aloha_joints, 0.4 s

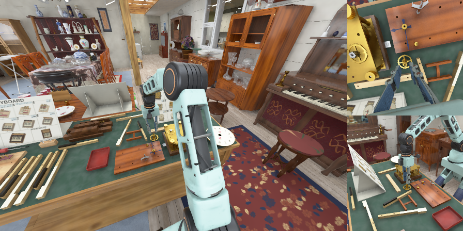R joints 10 35 17 85 -11 61 9, 582 20 81, 0 0 -100, -1 100 0, 28. Torso joints 229. Base. Camera 2 103 602, 76 -30 -58, -37 -93 0
[0.171, 0.613, 0.301, 1.488, -0.194, 1.068, 0.162, 0.21, 0.229, 0.000, 0.000, 0.000]

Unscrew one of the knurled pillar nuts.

[0.174, 0.597, 0.303, 1.468, -0.187, 1.104, 0.155, 0.21, 0.229, 0.000, 0.000, 0.000]
